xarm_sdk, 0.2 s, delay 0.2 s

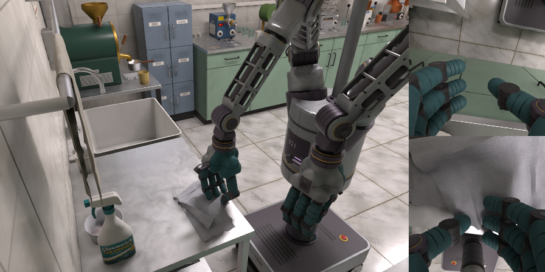R 607 87 889, 1 -3 -100, 17 -98 3, 19, tips 0 -25 231, 37 23 234, 0 22 235, -37 22 235. L 468 413 996, 0 0 -100, -98 -17 0, 38, tips 0 35 232, 37 -32 235, 0 -32 234, -37 -32 235. Camera 1034 856 1695, -36 -78 -52, -91 42 0
right.set_servo_cartesian([607.4, 87.3, 889.2, 178.2, -0.3, 10.0])
right.set_gripper_position(81)
right.move_thumb(0.0, -25.4, 230.9)
right.move_index(36.8, 23.0, 234.0)
right.move_middle(0.0, 22.2, 234.6)
right.move_ring(-36.8, 22.2, 234.6)
left.set_servo_cartesian([468.3, 413.5, 995.8, -179.8, 0.2, -80.0])
left.set_gripper_position(159)
left.move_thumb(0.0, 34.5, 232.3)
left.move_index(36.8, -31.9, 234.7)
left.move_middle(0.0, -31.6, 234.3)
left.move_ring(-36.8, -32.1, 234.7)

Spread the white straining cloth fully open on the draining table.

right.set_servo_cartesian([607.2, 79.6, 882.5, 177.6, 0.2, 10.0])
right.set_gripper_position(30)
right.move_thumb(0.0, -20.0, 231.9)
right.move_index(36.9, 16.0, 235.0)
right.move_middle(0.0, 14.3, 234.6)
right.move_ring(-36.9, 14.3, 234.7)
left.set_servo_cartesian([468.8, 413.6, 995.6, -179.9, 0.1, -80.1])
left.set_gripper_position(157)
left.move_thumb(0.0, 33.6, 231.6)
left.move_index(36.9, -32.4, 234.7)
left.move_middle(0.0, -31.0, 234.3)
left.move_ring(-36.9, -32.5, 234.7)
